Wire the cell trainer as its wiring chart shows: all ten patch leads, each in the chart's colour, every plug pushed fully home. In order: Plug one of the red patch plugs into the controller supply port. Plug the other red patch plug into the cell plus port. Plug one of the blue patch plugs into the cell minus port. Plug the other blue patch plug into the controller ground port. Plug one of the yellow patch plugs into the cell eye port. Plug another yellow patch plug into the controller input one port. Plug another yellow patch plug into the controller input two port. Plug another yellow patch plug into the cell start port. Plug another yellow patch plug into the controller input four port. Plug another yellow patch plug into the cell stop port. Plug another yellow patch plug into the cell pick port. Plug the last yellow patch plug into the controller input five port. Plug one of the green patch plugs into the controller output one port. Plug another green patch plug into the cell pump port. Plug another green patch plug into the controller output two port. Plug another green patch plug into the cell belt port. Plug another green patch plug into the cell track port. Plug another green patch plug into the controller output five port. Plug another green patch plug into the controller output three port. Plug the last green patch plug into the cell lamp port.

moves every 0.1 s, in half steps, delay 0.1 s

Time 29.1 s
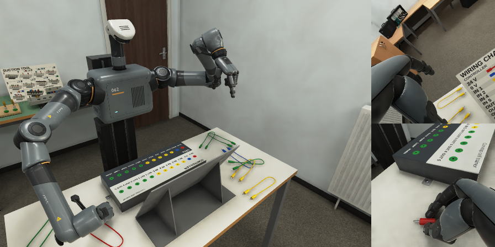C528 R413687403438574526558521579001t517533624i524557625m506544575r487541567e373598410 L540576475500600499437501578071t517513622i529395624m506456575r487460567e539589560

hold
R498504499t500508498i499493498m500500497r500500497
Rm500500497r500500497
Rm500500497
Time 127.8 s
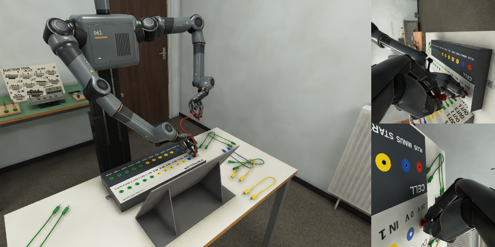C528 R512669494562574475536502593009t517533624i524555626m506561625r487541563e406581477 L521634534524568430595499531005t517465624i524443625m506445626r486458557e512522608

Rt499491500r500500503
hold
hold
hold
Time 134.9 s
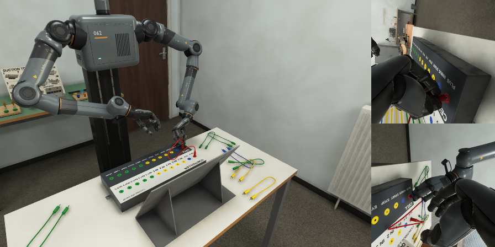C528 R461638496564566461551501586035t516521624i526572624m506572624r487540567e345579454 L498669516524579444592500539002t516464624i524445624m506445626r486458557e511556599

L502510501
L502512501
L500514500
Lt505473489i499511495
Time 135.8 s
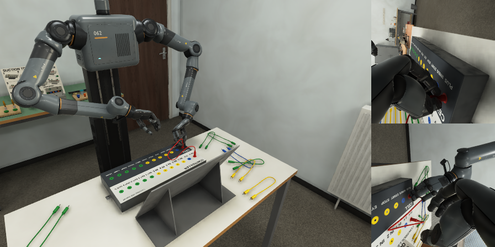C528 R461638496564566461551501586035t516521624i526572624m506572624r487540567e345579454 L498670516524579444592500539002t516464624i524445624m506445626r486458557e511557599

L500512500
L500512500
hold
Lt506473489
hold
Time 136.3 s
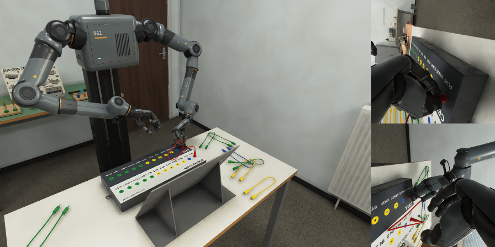C528 R461638496564566461551501586035t516521624i526572624m506572624r487540567e345579454 L498670516524579443592500539002t516464624i524445624m506445626r486458557e511557598

hold
L500508500
L502506501
L500502500
L500498500
L500498500
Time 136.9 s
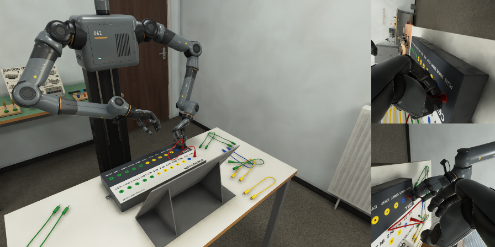C528 R461638496564566461551501586035t516521624i526572624m506572624r487540567e345579454 L498670516524579444592500539002t517464624i524445624m506445626r486458557e511557598

L500498500t504479492i499509497m500512494
Lt501493498i500503499m500504498
Lt500501500i500500499m500499500
Lt500501500i500499500
Lt500502500i500499500m500499500
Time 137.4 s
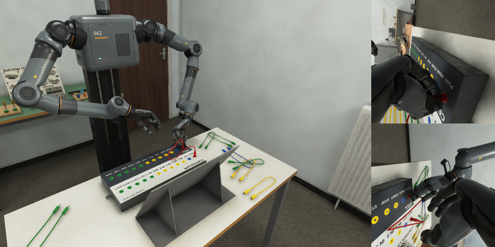C528 R461638496564566461551501586035t516521624i526572624m506572624r487540567e345579454 L498670516524579444592500539006t517466624i524444624m506443626r486458557e511557598

Lt500502500i500498500m500498499
Lt500505500i501494500m500493499r500501501
Lt500508499i501488499m500488498r500501505
Lt500506499i501492500m500491499r500502506
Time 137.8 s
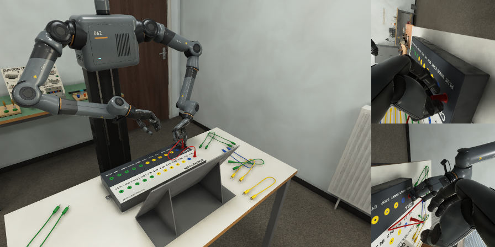C528 R461638496564566461551501586035t516521624i526572624m506572624r487540567e345579454 L498670516524579444592500539014t517470624i525439624m506439625r487458558e511557599

Lt500503500m500496500r500501506
Lr500501505
Lm500501500
hold
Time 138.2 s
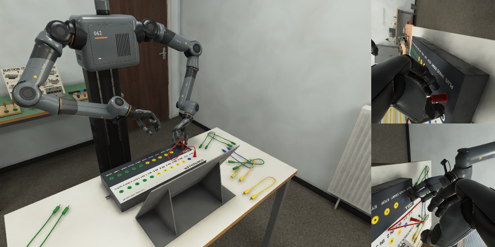C528 R461638496564566461551501586035t516521624i526572624m506572624r487540567e345579454 L498670516524579444592500539025t517474624i525433624m506432625r487460565e511557599

hold
R495488492 L490482517
R488472485 L482464533
R483458478 L483456543498504496500
R481452474 L488456542494510494500
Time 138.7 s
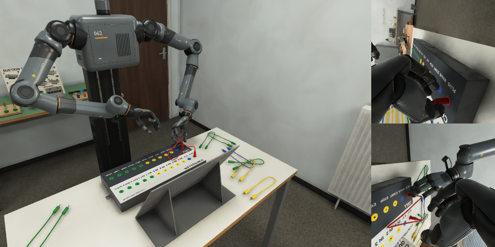C528 R460635494564566461551501586035t516521624i526572624m506572624r487540567e344577452 L497666520524579444592500540025t517474624i525433624m506433624r487460566e510553603

R480450471 L503468533489516491500
R483450471 L519482519485524486500
R483448471 L529490513484526483500
R481448470 L531494514485528486500
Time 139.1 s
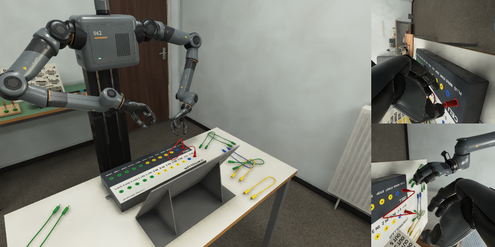C528 R456624489564566461551501586035t516521624i526572624m506572624r487540567e340567446 L497659527523573436596495529025t517474624i525433624m506433624r487460566e510546608

R480448471 L532494517485528486500
R479448473 L533496515484526483500
R480454476 L534498516484526483500
R484460481 L536498515483526485500
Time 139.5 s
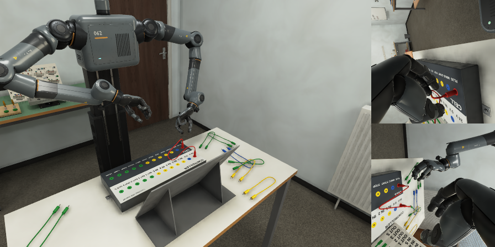C528 R452613482564566461551501586035t516521624i526572624m506572624r487540567e335554442 L504657529517563424598486510025t517474624i525433624m506433624r487460566e512544607

R491472485 L538496511485526486500
R493482489 L538496511486526484500
R497492493 L536496510487528483500e508500484
L534496509489528484500
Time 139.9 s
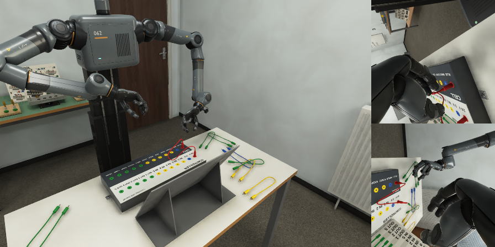C528 R449606479564566461551501586035t516521624i526572624m506572624r487540567e331546440 L512656532507552415596475492025t517474624i525433624m506433624r487460566e512545605

L532494505492530483500
L529494506495530485500
L532494505496530483500
L532494505496530483500
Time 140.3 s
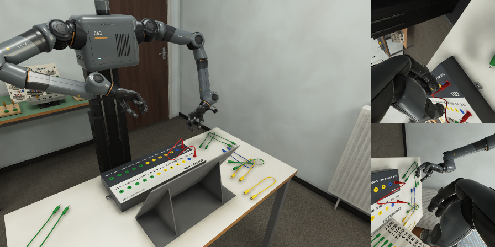C528 R449606478564566461551501586035t516521624i526572624m506572624r487540567e331546440 L519654533493546411589462474025t517474624i525433624m506433624r487460566e514545601

L531494503498530485500
L532492501498530485500
L531494503496530483500
L531494503496530483500
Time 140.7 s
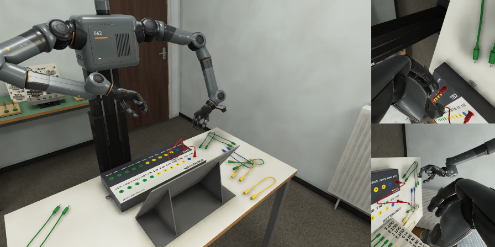C528 R449606478564566461551501586035t516521624i526572624m506572624r487540567e331546440 L525653534478545413575451456025t517474624i525433624m506433624r487460566e516545597

L532494501496530483500
L532494501498530485500
L532494498501530484500
L528494496502528482500
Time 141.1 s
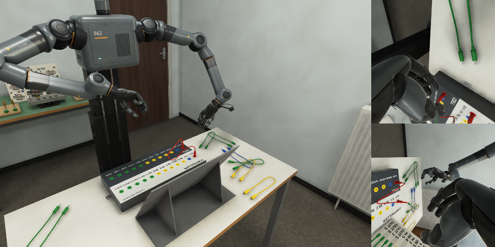C528 R449606478564566461551501586035t516521624i526572624m506572624r487540567e331546440 L532651534465546419557441442025t517474624i525433624m506433624r487460566e517545592

L528494496505528480500
L528494496508526479500
L526494495510526480500e509480470
L525494497510526480500
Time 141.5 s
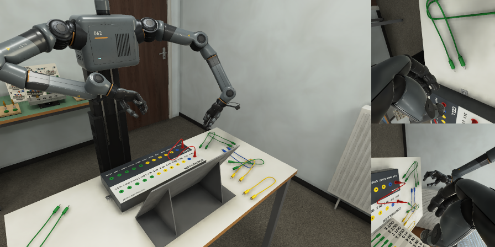C528 R449606478564566461551501586035t516521624i526572624m506572624r487540567e331546440 L538650533456555429534437430025t517474624i525433624m506433624r487460566e518543588

L526494495508526479500
L526494495508526479500
L526494492509528477500
L521496492511528479500
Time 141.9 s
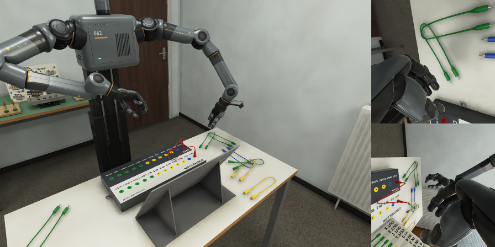C528 R449606478564566461551501586035t516521624i526572624m506572624r487540567e331546440 L543649533452566442510438422025t517474624i525433624m506433624r487460566e520539582

L520496491510526480500
L522496490510524480500
L521498492511522479500
L520498491513520475500
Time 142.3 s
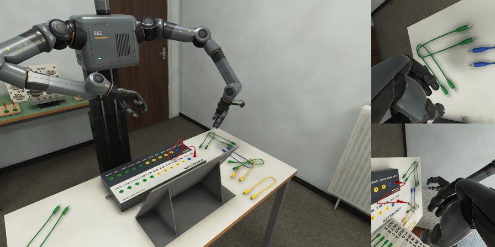C528 R449606478564566461551501586035t516521624i526572624m506572624r487540567e331546440 L548649531453577457484445418025t517474624i525433624m506433624r487460566e521536577

L518498490516518474500
L519498488517518473500
L517498487514516473500
L517498487514516473500
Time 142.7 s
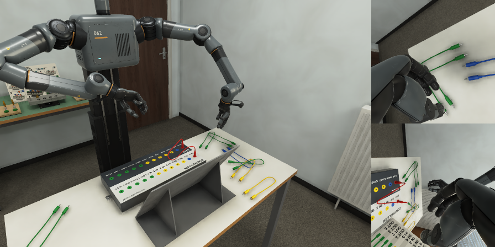C528 R449606479564566461551501586035t516521624i526572624m506572624r487540567e331546440 L552649529464589472463459417025t517474624i525433624m506433624r487460566e521532570

L516498489517516473500e498496466
L516500489517516473500
L516502486516516474500e495506466
L516502486516516474500
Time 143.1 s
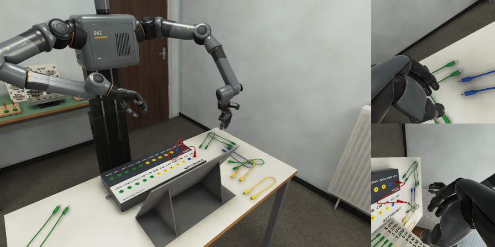C528 R449606478564566461551501586035t516521624i526572624m506572624r487540567e331546440 L556649527480597486446477419025t517474624i525433624m506433624r487460566e521530563

L515502488513514475500e494510471
L512502488511512479500
L507502493508510486500e496510483
L506500494506508490500
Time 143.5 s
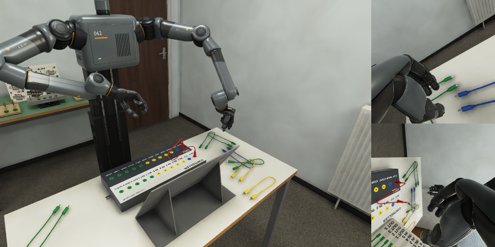C528 R449606478564566461551501586035t516521624i526572624m506572624r487540567e331546440 L560650525496600497435495424025t517474624i525433624m506433624r487460566e520532557

hold
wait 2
L500500500
hold
Lt500504501i501494502m500504498
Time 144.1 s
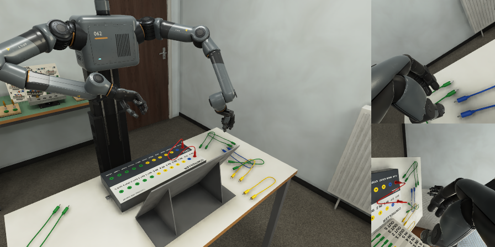C528 R449606478564566461551501586035t516521624i526572624m506572624r487540567e331546440 L561650524501600500432501426025t517474624i525433624m506433624r487460566e519533555

Lt500515502i502482503m500516486
Lt500529500i503472501m500521470
Lt500532497i502472498m500517460
Lt500525496i502480496m500507467
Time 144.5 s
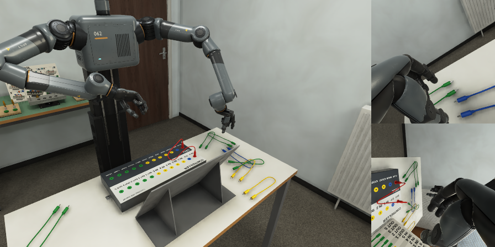C528 R449606478564566461551501586035t516521624i526572624m506572624r487540567e331546440 L561650524501600500432501426047t517494625i527410627m506452602r487460566e519533555

Lt500513497m500502484
Lm500501494
Li500498500m500500497
hold
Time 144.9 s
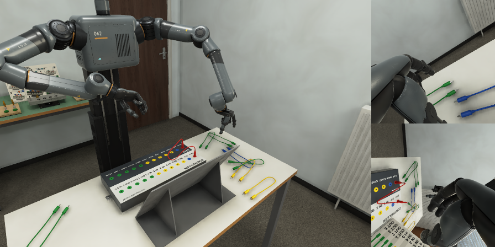C528 R449606478564566461551501586035t516521624i526572624m506572624r487540567e331546440 L561650524501600500432500426070t517512622i529395623m506457577r487460566e519533555

hold
hold
L500502500
R500510500 L500510500
R500524500e500522500 L500524500e500526500
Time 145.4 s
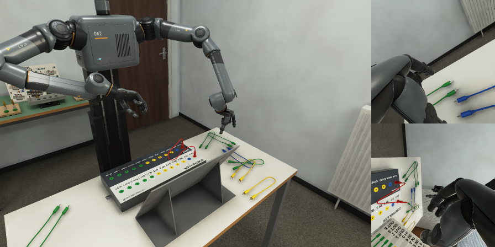C528 R449606478564566461551501586035t516521624i526572624m506572624r487540567e331546440 L561650524501600500432501426071t517513622i529394624m506456575r487460566e519533555

R500538500e500538500 L500538500e501540503
R500550500e499548502 L499550502e500550500
R500548500e499546502 L500548500e499548497
R499544502e500544500 L500546500e499544497
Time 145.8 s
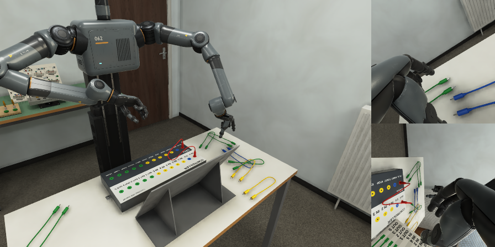C528 R449614478564566461551501586035t516521624i526572624m506572624r487540567e331554441 L561658524501600500432500426071t517513622i529395624m506456575r487460566e519541555

R499544502e500544500 L500542500e500544500
R500540500e500540500 L500540500e500540500
R500538500e500538500 L502538501e500538500
R500538500e500538500 L500538500e500538500
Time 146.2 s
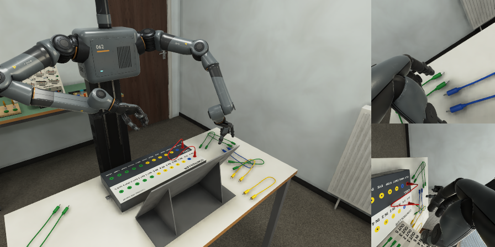C528 R449624479564566461551501586035t516521624i526572624m506572624r487540567e331563441 L561667524501600500432500426071t517513622i529395624m506456575r487460566e519551554

R500538500e500538500 L499536502e502538501
R500534500e501536498 L500534500e502536501
R500526500e500528496 L500526500e502528504
hold
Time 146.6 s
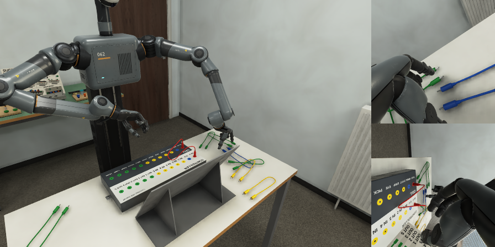C528 R449632478564566461551501586035t516521624i526572624m506572624r487540567e331572441 L561676524501600500432500426071t517513622i529395624m506456575r487460566e519559555

L500502500
hold
hold
hold
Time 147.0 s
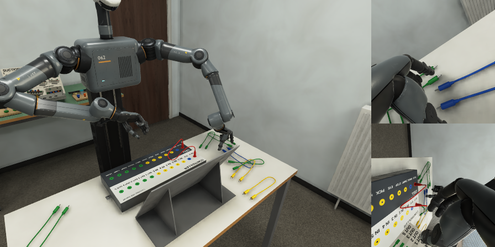C528 R449633478564566461551501586035t516521624i526572624m506572624r487540567e331573440 L561677524501600500432501426071t517513622i529395624m506456575r487460566e519561555

hold
hold
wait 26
L498504499t500490502i499504501
L498508499t500484501i499509501
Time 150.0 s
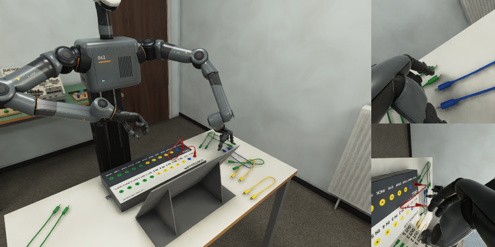C528 R449633478564566461551501586035t516521624i526572624m506572624r487540567e331573440 L561677524501600500432501426070t517512622i529395624m506456575r487460566e519561555

L498514499t500483496i499511501
L497516501501502498500t500487492i499512498
L497518501t500488485i499512492
L498518499t500489488i499512487
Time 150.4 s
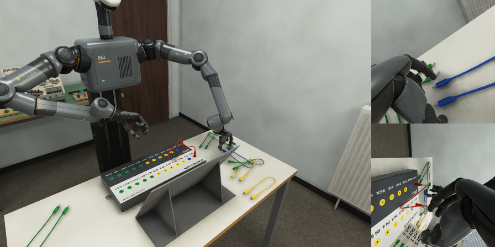C528 R449633478564566461551501586035t516521624i526572624m506572624r487540567e331573440 L560680524501600500432501427042t517492617i528410624m506456575r487460566e519563554

L499518497t500489493i499511487
L500516500498502499500t500490498i499511492
L500516500t500495499i499511496
L500516500t500497500i499509499
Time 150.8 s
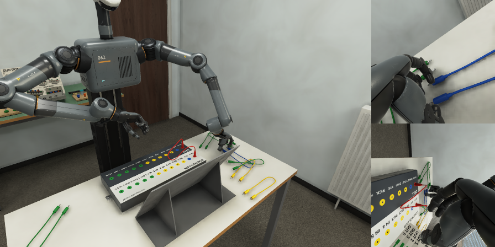C528 R449633478564566461551501586035t516521624i526572624m506572624r487540567e331573440 L560684524502600500431501428021t517478608i526426610m506456575r487460566e518566553

L498518499
L500518500i500503500
L500514500t500499500i500502500
L500512500t500497500
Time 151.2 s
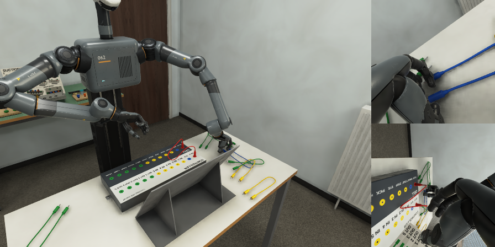C528 R449633478564566461551501586035t516521624i526572624m506572624r487540567e331573440 L560688524502600500431501428015t517477608i526434609m506456575r487460566e517570552

L499514502t500499499i500501500
L499516502t501495498i500506498m500500498r500500499
Lt501491496i499510496m500500497r500500497
L497516501500500504500t501491497m500500497
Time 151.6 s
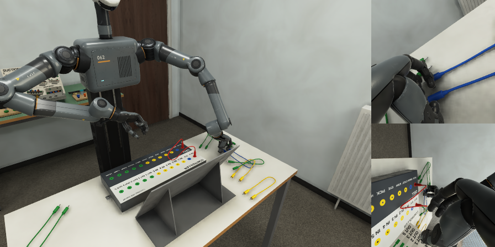C528 R448633479564566461551501586035t516521624i526572624m506572624r487540567e331573440 L560688524504600500431503428009t517473607i525438607m506456574r487460566e516571551

L500514500t500502502i501494504m500500502r500500502
Lt499505502i501489505
Lt499506502i501489504
R497500501 Lt499505502i500494502
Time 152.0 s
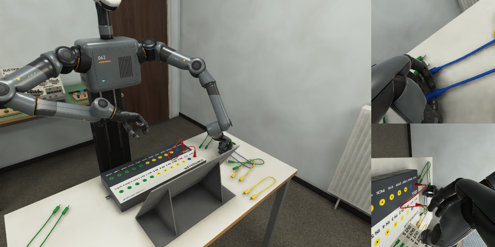C528 R449633478564566461551501586035t516521624i526572624m506572624r487540567e331573440 L560690524502600500431501427009t517471607i526436608m506456575r487460567e516572551

Lt500502501
hold
Lt501498499i500502499m500500499r500500499
Lt501496499i500504499m500500497r500500497
